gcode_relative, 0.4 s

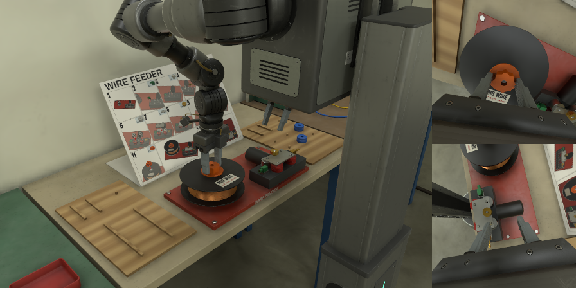R 366 -238 159, -1 45 -89, 100 2 0, 56. L 363 49 116, 0 0 -100, 16 -99 0, 49. Base. Camera -414 755 731, 65 -61 -46, -69 -73 -1

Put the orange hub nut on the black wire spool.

T2 G91 G1 X-0.6 Y-0.8 Z2.7 A0.1 B0.1 C41.4 S59.6
